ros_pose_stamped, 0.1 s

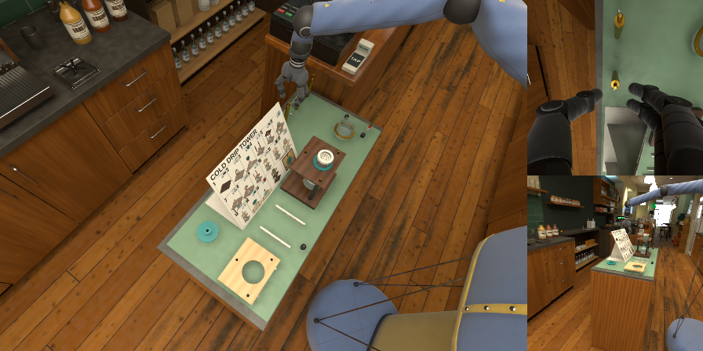R 916 -460 1029, 0 0 -100, -100 0 0, 42, tips 0 -33 177, 15 32 178, -15 31 178. Base. Camera 583 354 1910, 21 -43 -88, -83 -56 8
pose: {position: {x: 0.9160, y: -0.4602, z: 1.0287}, orientation: {x: 0.705, y: -0.709, z: -0.001, w: 0.001}}
gripper: {position: 0.0415}
thumb: {thumb_x: 0.0000, thumb_y: -0.0326, thumb_z: 0.1765}
index: {index_x: 0.0152, index_y: 0.0315, index_z: 0.1780}
middle: {middle_x: -0.0152, middle_y: 0.0313, middle_z: 0.1780}
base: {forward: 0.0000, left: 0.0000, turn_left: 0.000}

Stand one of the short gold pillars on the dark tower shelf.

pose: {position: {x: 0.9173, y: -0.4596, z: 1.0062}, orientation: {x: 0.706, y: -0.708, z: 0.003, w: -0.003}}
gripper: {position: 0.0398}
thumb: {thumb_x: 0.0000, thumb_y: -0.0310, thumb_z: 0.1765}
index: {index_x: 0.0152, index_y: 0.0302, index_z: 0.1780}
middle: {middle_x: -0.0152, middle_y: 0.0300, middle_z: 0.1780}
